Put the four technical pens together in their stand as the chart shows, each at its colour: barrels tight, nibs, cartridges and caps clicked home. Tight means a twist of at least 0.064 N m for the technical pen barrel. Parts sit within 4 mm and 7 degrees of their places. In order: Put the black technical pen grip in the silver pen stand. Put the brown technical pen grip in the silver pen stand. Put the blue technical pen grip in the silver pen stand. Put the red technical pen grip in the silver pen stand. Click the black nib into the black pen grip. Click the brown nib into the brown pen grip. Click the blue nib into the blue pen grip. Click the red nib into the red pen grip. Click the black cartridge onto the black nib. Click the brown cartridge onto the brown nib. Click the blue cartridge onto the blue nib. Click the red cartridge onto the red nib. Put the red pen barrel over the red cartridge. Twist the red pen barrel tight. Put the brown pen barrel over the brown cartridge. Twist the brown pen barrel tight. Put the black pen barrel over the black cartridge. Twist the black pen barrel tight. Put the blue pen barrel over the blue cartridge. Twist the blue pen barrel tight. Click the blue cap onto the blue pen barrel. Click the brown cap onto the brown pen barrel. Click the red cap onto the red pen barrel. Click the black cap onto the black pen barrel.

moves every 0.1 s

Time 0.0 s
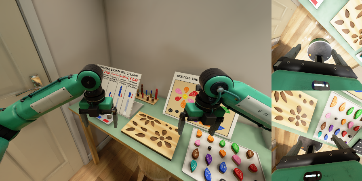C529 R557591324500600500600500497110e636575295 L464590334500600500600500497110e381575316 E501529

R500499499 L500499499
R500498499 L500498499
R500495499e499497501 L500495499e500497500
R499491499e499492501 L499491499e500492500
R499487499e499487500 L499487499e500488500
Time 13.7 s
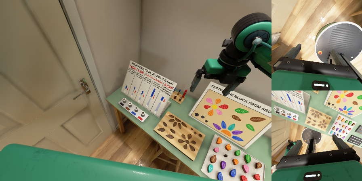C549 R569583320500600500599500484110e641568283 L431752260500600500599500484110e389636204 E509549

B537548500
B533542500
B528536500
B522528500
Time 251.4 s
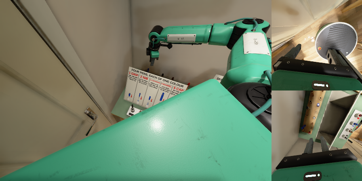C560 R529651392500600499508499400026e605568348 L425746219500600500590500543110e427632148 E474560

R511546518
R508550509
R504552503
R502552501
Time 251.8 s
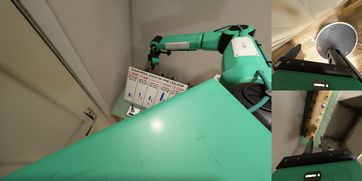C560 R533672398500600499507499400026e601575349 L425746219500600500590500543110e427631148 E474560

R500553500
R500551500
R499544499
R500533499
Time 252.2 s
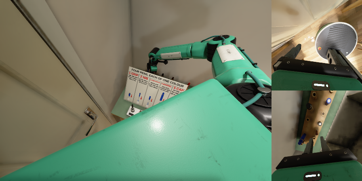C560 R533693398500600499507499400026e593586350 L425746219500600500590500543110e427631148 E474560

R500522499
R500514499
R500508499
R500504499
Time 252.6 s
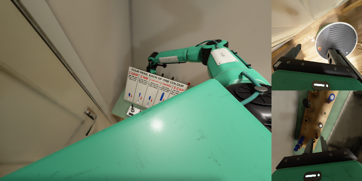C560 R533700398500600499507500400026e590591349 L425746219500600500590500543110e427631148 E474560

hold
R500500499
hold
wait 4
R500498498
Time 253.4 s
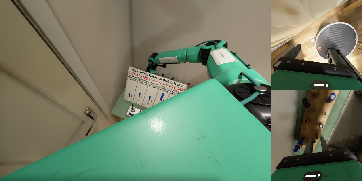C560 R533701399500600500507500400026e590591349 L425746219500600500590500543110e427631148 E474560

hold
hold
hold
R500503499
R500507499
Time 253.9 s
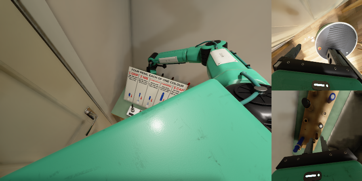C560 R533702398500600500507500400026e590591349 L425746219500600500590500543110e427631148 E474560

R499511499
R499512499
R499513500
R500512500
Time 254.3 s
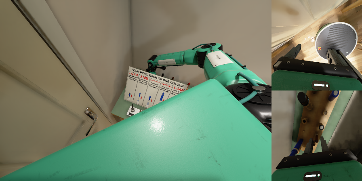C560 R533707399500600500507500400026e587594349 L425746219500600500590500543110e427631148 E474560

R500510499
R500507498
R500504499
R500503499
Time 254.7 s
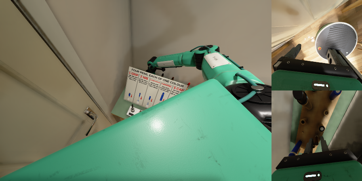C560 R533711399500600500507500400026e585597348 L425746219500600500590500543110e427631148 E474560

Re495499502
hold
hold
R500499498500500500474
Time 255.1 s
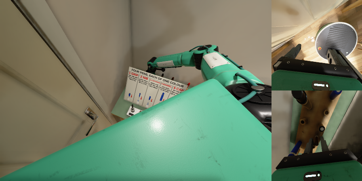C560 R533712398500600500507500400026e584597349 L425747219500600500590500543110e427632148 E474560

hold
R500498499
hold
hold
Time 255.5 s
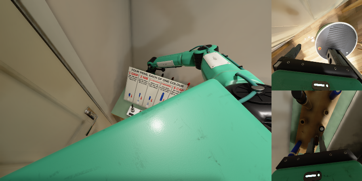C560 R533712398500600500507500400012e584597349 L425747219500600500590500543110e427632148 E474560

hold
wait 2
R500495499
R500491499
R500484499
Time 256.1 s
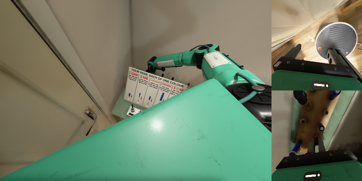C560 R533710398500600500507500400012e585596349 L425747219500600500590500543110e427632148 E474560

R501477498
R502468499
R501460498
R501452498
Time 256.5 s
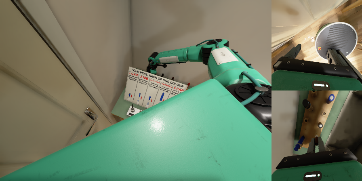C560 R533698398500600500508500400011e591588350 L425747219500600500590500543110e427632148 E474560

R501445497
R500442498
R499443498
R498443497
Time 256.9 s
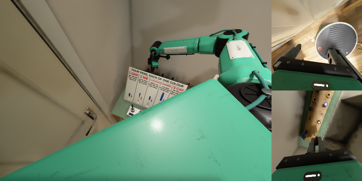C560 R533675398500600500508500400011e600577349 L425747219500600500590500543110e427632148 E474560

R497443495
R497443490e513475498
R496445484
R492451474
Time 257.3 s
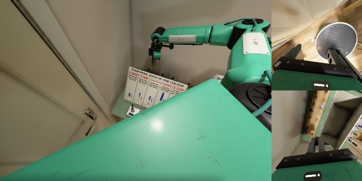C560 R532651394500600500507500400011e607567347 L425746219500600500590500543110e427631148 E474560

R488460464
R485472454499499499500
R485483448
R484495445500499500500
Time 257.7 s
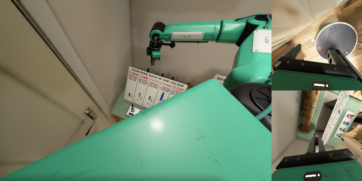C560 R526638377500600500508500400011e611563345 L425746219500600500590500543110e427631148 E474560

R483505445500499500500
R484515446499499500500e493507504
R485522448499499500500e489510506
R486526450
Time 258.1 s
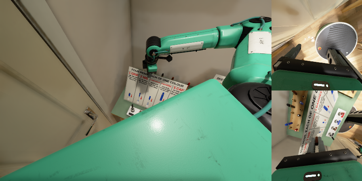C560 R520644355500600500510500400011e609566346 L425746219500600500590500543110e427632148 E474560

R487530452500499500500
R487532455500498501500
R487535456
R488538459
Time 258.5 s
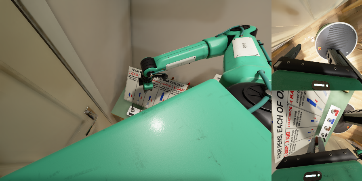C560 R514657336500600500512500401011e602575349 L425746219500600500590500543110e427631148 E474560

R488540462
R489543466500499500500e475531501
R491544470e476530499
R494540480
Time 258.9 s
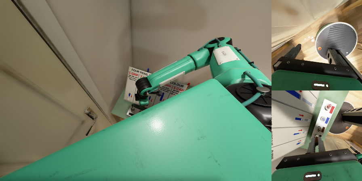C560 R510674323500600500512500401011e592589349 L425747219500600500590500543110e427632148 E474560

R498533488
R500523495
R500516497
R500510499
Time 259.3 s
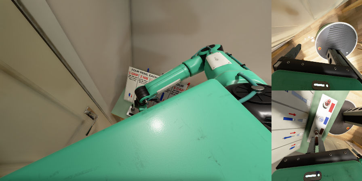C560 R509687319500600500512500401011e589596348 L425747219500600500590500543110e427632148 E474560

R500506500
hold
R501500499
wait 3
R501500499
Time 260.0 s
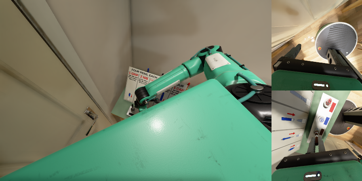C560 R509689319500600500512500401011e589597347 L425747219500600500590500543110e427632148 E474560

R501501500
R501503501
R500504501
R500504500
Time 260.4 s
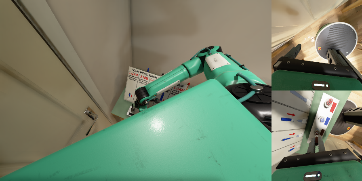C560 R509690320500600500512500401011e589597347 L425747219500600500590500543110e427632148 E474560

R500503499
hold
hold
hold
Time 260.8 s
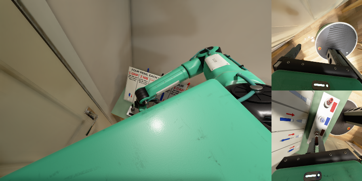C560 R509691320500600500512500401011e588598347 L425747219500600500590500543110e427632148 E474560

hold
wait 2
R501500500
hold
hold
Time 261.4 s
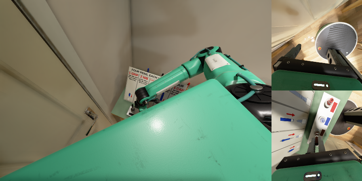C560 R509692320500600500512500401011e589598347 L425747219500600500590500543110e427632148 E474560

R500500499
R500501499
hold
R501501499
R501502499
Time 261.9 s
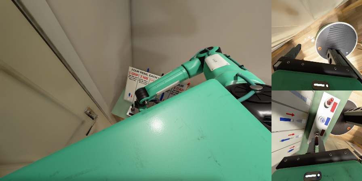C560 R509692320500600500512500401011e588598347 L425747220500600500590500543110e427632148 E474560

R501502499
R500503499
hold
R501503499
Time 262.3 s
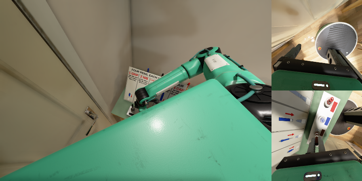C560 R509692320500600500512500401011e588598347 L425747220500600500590500543110e427632149 E474560

R501504499
hold
R501505500
R502505500
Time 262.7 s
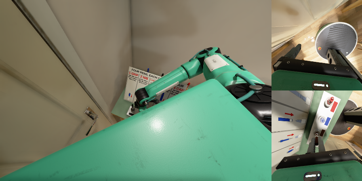C560 R509693320500600500512500401011e588599347 L425747220500600500590500543110e427632149 E474560

R502504500
R501499500
hold
hold
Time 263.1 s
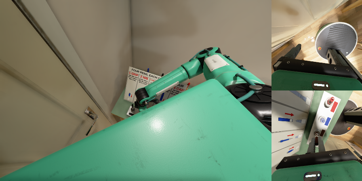C560 R509693320500600500512500401011e588598347 L425747220500600500590500543110e427632148 E474560

R501500499
hold
hold
R501500499500500500519
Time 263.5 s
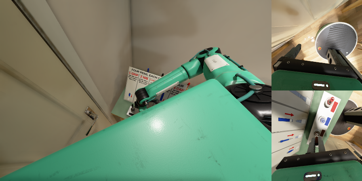C560 R509693320500600500512500401011e588598347 L425747220500600500590500543110e427632148 E474560

hold
hold
R500499499
hold
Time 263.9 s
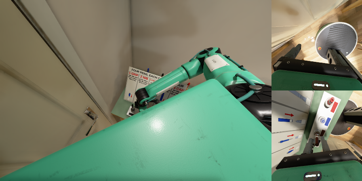C560 R509693320500600499512500401030e588599346 L425747219500600500590500543110e427632148 E474560

R500495500
R500490500
R501482500
R502473500500500500503
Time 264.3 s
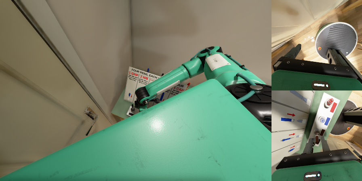C560 R509691320500600500512500401030e589597347 L425747219500600500590500543110e427632148 E474560

R507464506500497500500
R514458514500494500495
R522456522500491500500
R528457526500489500500e535458496
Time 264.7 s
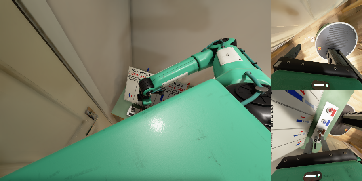C560 R515673325500600500520500402028e599585347 L425747219500600500590500543110e427632148 E474560

R530460527500488500500
R531463527500487500500
R532466527500486500500
R533469529500485499503
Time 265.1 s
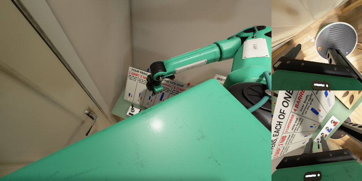C560 R527657337499600500538500408028e615570341 L425747219500600500590500543110e427632148 E474560

R534472530500484499500
R535475531500483500495
R536479531500482500500
R537484532501481499500
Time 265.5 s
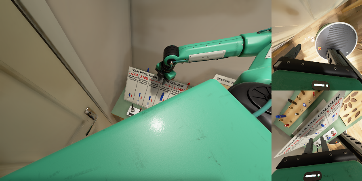C560 R542647350499600499559500420026e628561330 L425746220500600500590500543110e426632148 E474560

R539489533501481499500
R541494534500482500500
R543499533500483500500
R544504530501484500500
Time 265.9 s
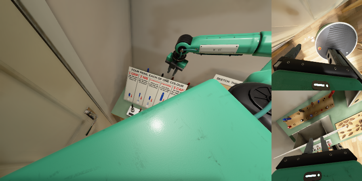C560 R559644365499600499578500438026e635558321 L425746220500600500590500543110e426632148 E474560

R544510527501486499500
R544514527500487499500
R542520527500489500500
R538528525501490500500
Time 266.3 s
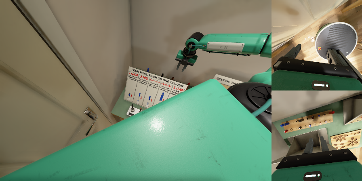C560 R576649376500600499588500452026e638558317 L425746220500600500590500543110e426632148 E474560

R531537520501492499500
R524544515501494499500e489506517
R516550510
R509553508501499500500
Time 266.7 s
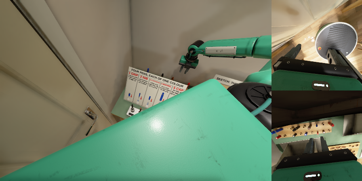C560 R589669384500600500592500462026e634561322 L425747219500600500590500543110e426632148 E474560

R505555503
R504554502
R503548501
R501539501
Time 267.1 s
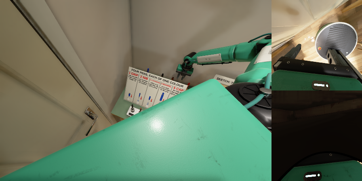C560 R591692386500600500592500462026e625570331 L425747219500600500590500543110e426632148 E474560

R499528500
R498519499
R498511499
R499506499
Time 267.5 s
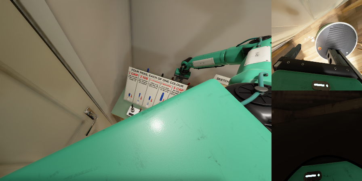C560 R591701386500600500592500462026e621576334 L425747219500600500590500543110e426632148 E474560

R499502500
Re497499504
hold
hold
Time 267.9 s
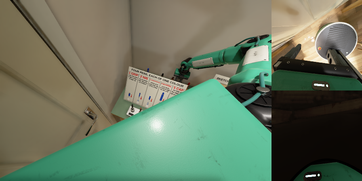C560 R591702387500600500592500462026e620575335 L425746219500600500590500543110e426631148 E474560

hold
R500499498
R500502499
R499506500
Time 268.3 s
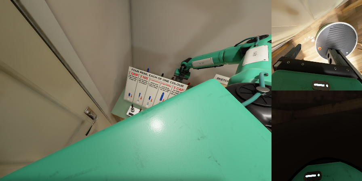C560 R591703387500600500592500462026e620575335 L425746219500600500590500543110e426631148 E474560

R498509500
R499511500
R500511499
R500511498
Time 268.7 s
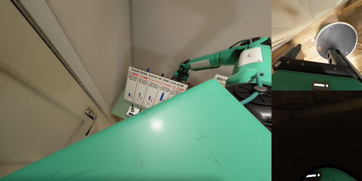C560 R590707387500600500592500462026e617579336 L425746219500600500590500543110e426631148 E474560

R500509497
R500506498
R499503499
R499502499
